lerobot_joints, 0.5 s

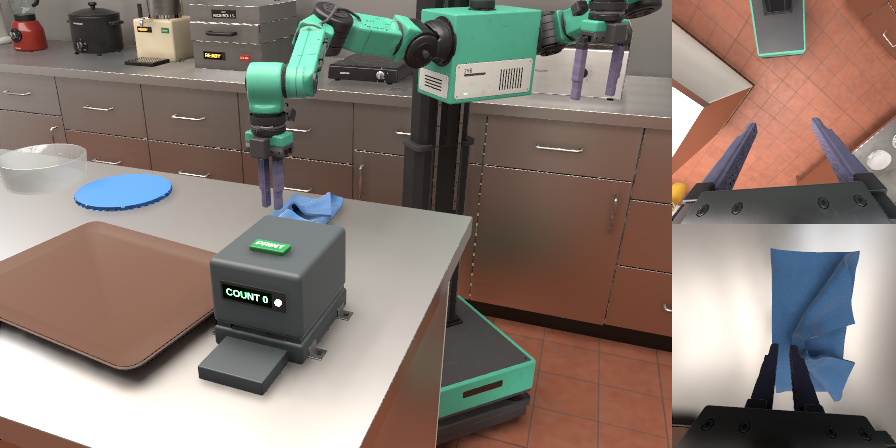R joints -19 105 -4 63 114 -76 23, 327 -647 43, 0 0 -100, 78 63 0, 16. L joints 116 17 -87 88 115 -100 74, 451 -5 222, 0 0 -100, 0 100 0, 80. Torso joints 759. Camera 1378 -964 486, -84 36 -41, 39 92 0
{"right_j1.pos": -19.2, "right_j2.pos": 105.0, "right_j3.pos": -4.1, "right_j4.pos": 62.8, "right_j5.pos": 114.2, "right_j6.pos": -76.3, "right_j7.pos": 23.1, "right_grip.pos": 20, "left_j1.pos": 115.7, "left_j2.pos": 16.8, "left_j3.pos": -87.5, "left_j4.pos": 88.1, "left_j5.pos": 114.6, "left_j6.pos": -100.3, "left_j7.pos": 74.2, "left_grip.pos": 100, "t1.pos": 759.2}

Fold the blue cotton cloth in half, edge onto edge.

{"right_j1.pos": -30.9, "right_j2.pos": 113.9, "right_j3.pos": 5.0, "right_j4.pos": 66.0, "right_j5.pos": 121.3, "right_j6.pos": -74.9, "right_j7.pos": 66.5, "right_grip.pos": 11, "left_j1.pos": 115.7, "left_j2.pos": 16.7, "left_j3.pos": -87.5, "left_j4.pos": 88.3, "left_j5.pos": 114.6, "left_j6.pos": -100.2, "left_j7.pos": 74.4, "left_grip.pos": 100, "t1.pos": 759.6}
